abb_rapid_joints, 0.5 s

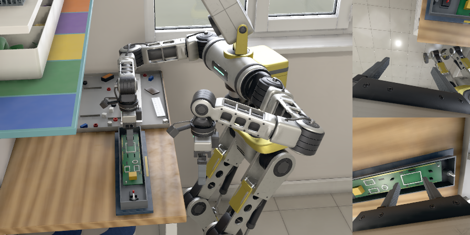R joints 82 22 -83 96 83 -95 89, 436 -48 70, 1 0 -100, -28 -96 0, 60. L joints 111 80 -91 111 -79 107 -172, 358 380 199, 0 0 -100, -42 -91 0, 110. Torso joints 359. Base. Camera 894 1469 1075, -33 -80 -51, -92 39 -1
T_ROB_R: MoveAbsJ [82.0,22.4,-82.8,95.9,82.6,-94.6,89.1], vmax, fine, tool0;
T_ROB_R: g_MoveTo 60.0;
T_ROB_L: MoveAbsJ [111.1,79.8,-90.8,110.9,-78.9,107.3,-172.3], vmax, fine, tool0;
T_ROB_L: g_MoveTo 110.0;
Set_torso [359.2];
Set_base [0.0,0.0,0.0];

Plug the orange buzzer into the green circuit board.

T_ROB_R: MoveAbsJ [84.1,22.4,-80.9,96.5,84.9,-97.2,89.6], vmax, fine, tool0;
T_ROB_R: g_MoveTo 49.8;
